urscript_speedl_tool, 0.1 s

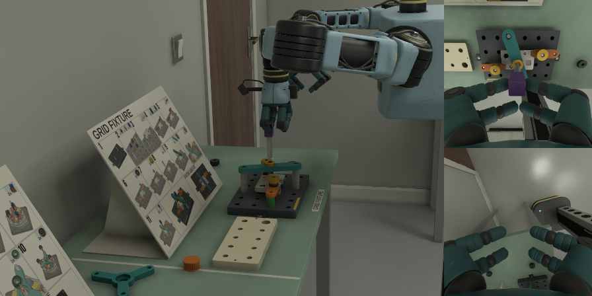R 240 446 1932, 0 100 0, 87 0 -49, 30, tips 19 -23 109, 19 23 109, -19 23 109, -19 -22 109. L 111 436 1460, 0 100 0, 26 0 97, 14, tips 19 14 109, 19 -17 109, -19 -7 106, -19 10 106. Base. Camera 596, -1 30 95, 100 5 0

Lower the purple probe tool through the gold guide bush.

speedl(in_tool([0.000, 0.000, 0.000, 0.00, 0.00, 0.00]), a=5) # right
rq_move(187) # right
set_thumb([0.000, 0.000, 0.000]) # right
set_index([0.000, 0.000, 0.000]) # right
set_middle([0.000, 0.000, 0.000]) # right
set_ring([0.000, 0.000, 0.000]) # right
speedl(in_tool([0.000, 0.000, 0.000, 0.00, 0.00, 0.00]), a=5) # left
rq_move(254) # left
set_thumb([0.000, 0.000, 0.000]) # left
set_index([0.000, 0.000, 0.000]) # left
set_middle([0.000, 0.000, 0.000]) # left
set_ring([0.000, 0.000, 0.000]) # left
set_base([0.000, 0.000, 0.00])
